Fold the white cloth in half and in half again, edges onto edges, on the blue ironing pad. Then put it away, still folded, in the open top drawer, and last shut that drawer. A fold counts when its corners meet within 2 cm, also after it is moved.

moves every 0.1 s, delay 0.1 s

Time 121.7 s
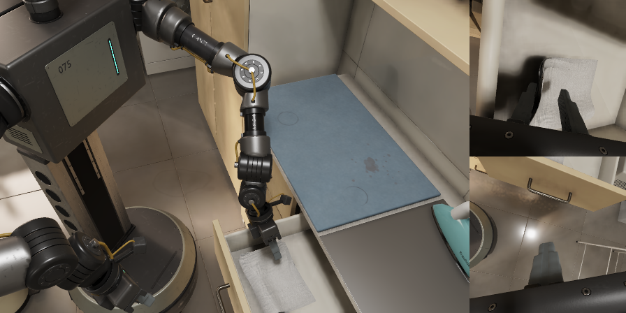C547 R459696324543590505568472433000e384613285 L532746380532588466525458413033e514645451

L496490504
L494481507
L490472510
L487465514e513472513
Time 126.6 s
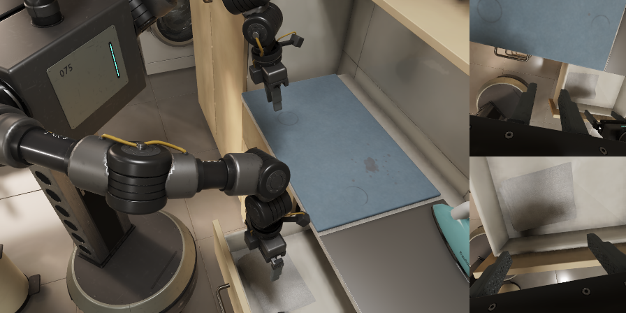C547 R520711358500600500542500409110e464618344 L528654434519598497532491406033e511566494

R500528500e500527501 L500528500e502526499
R500527500e500526501 L500527500e502525499
R500523500e500523501 L500523500e501523500
R500521500e500522500 L500521500e500522500
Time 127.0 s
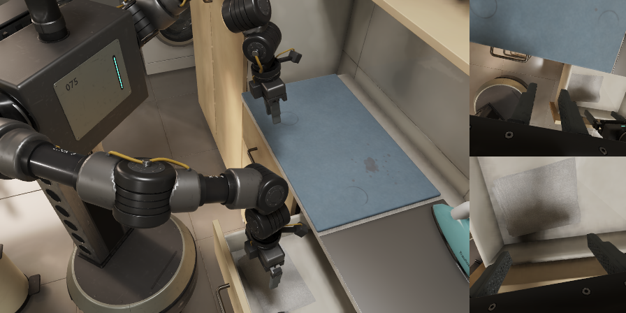C547 R520722357500600500542500409110e464628344 L528665433519598498532492406033e512576493

R500521500e500522500 L499521500e500522500
R499522500e500522500 L499521500e500522500
R500522499e500522500 L500521500e500521500
R500520500e500520500 L500520500e499520500
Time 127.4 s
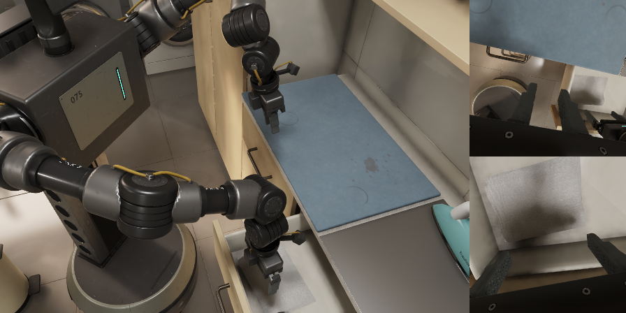C547 R520731357500600500542500409110e464637344 L528674433519598498532491406033e512585493

R500520500e500521500 L500520500e499521500
R499521500e500522500 L500521500e500522500
R499521500e500522500 L500521500e500522500
R500520500e500520500 L500520500e499521500
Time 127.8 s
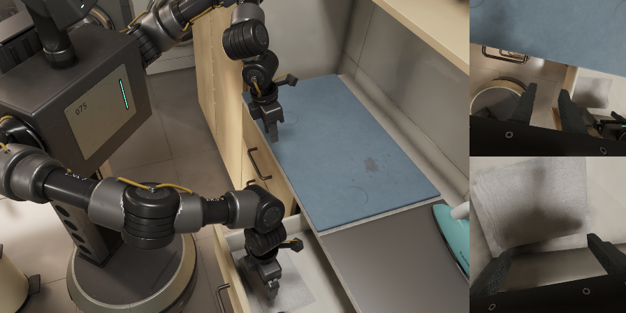C547 R520739357500600500542500409110e464645344 L528682433519598498532491406033e512594493

R500517500e500519500 L500517500e497520501
R500511500 L500511500e497513501
Le499506500
L499500500
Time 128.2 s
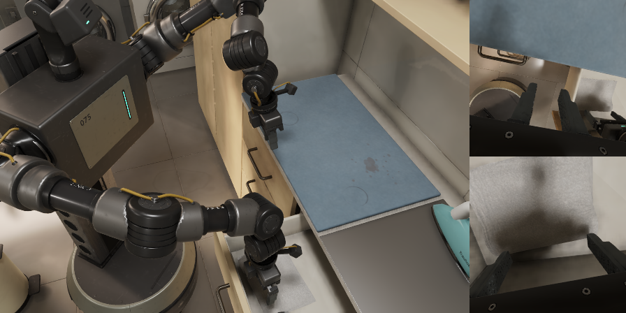C547 R520745357500600500542500409110e464653344 L528688433519598497532491406033e511601494

hold
hold
hold
R500501500
R500503500
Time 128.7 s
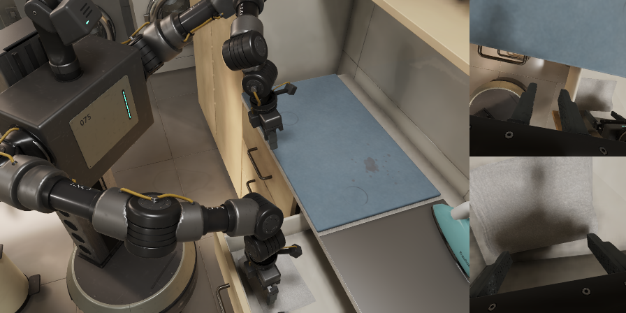C547 R520745357500600500542500409110e464653344 L528688433519598497532491406033e511601494

R500505500
R500506501
R499507501
R499507500
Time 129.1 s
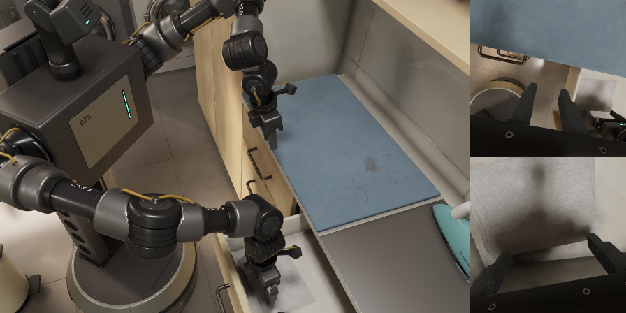C547 R520747358500600500542500409110e464654344 L528688433519598497532491406033e511601494

R499506500
R500506500
R500506500
R500506500500500501500
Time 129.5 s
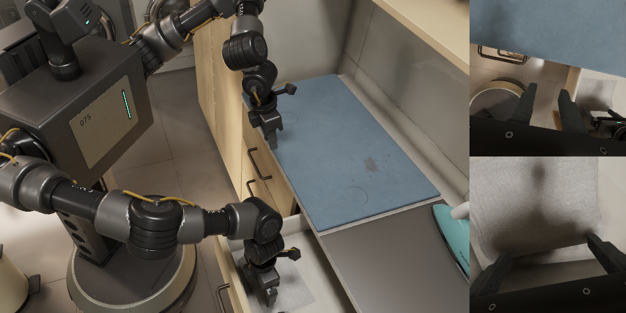C547 R520750358500600500542500409110e464655344 L528688433519598497532491406033e511601494

R501505500
R502506501
R503505501
R503505502
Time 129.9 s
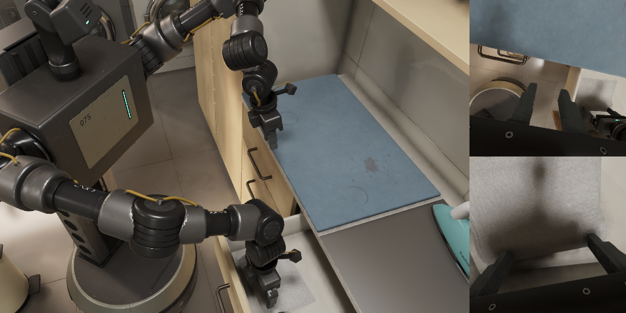C547 R520752358499600500541500409110e465657346 L528688433519598497532491406033e511601494

R504505502
R503505502
R504505502
R504505502
